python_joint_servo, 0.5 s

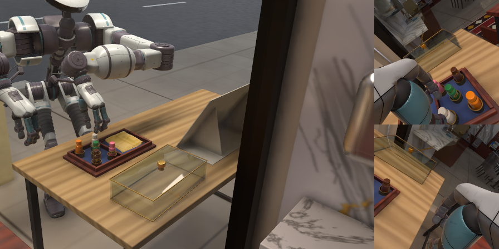R joints 128 65 -82 94 85 -63 11, 833 -390 168, 0 0 -100, 95 33 0, 33, tips 21 31 153, 30 85 155, 6 84 154. L joints 126 14 -86 100 52 -102 98, 761 -126 115, 4 1 -100, -95 -30 -4, 33, tips 22 -31 153, 30 -84 154, 5 -84 155. Torso joints 288. Camera 2057 -652 803, -72 54 -43, 57 82 7
right.servo_j([2.242, 1.129, -1.436, 1.634, 1.485, -1.108, 0.194])
right.gripper.move(0.033)
right.move_thumb(0.021, 0.031, 0.153)
right.move_index(0.030, 0.085, 0.155)
right.move_middle(0.006, 0.084, 0.154)
left.servo_j([2.198, 0.245, -1.498, 1.749, 0.906, -1.781, 1.712])
left.gripper.move(0.033)
left.move_thumb(0.022, -0.031, 0.153)
left.move_index(0.030, -0.084, 0.154)
left.move_middle(0.005, -0.084, 0.155)
torso.move(0.288)

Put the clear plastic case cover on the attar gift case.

right.servo_j([2.244, 1.130, -1.435, 1.635, 1.486, -1.110, 0.195])
left.servo_j([2.223, 0.246, -1.489, 1.747, 0.929, -1.790, 1.704])
left.move_middle(0.006, -0.085, 0.155)
torso.move(0.287)
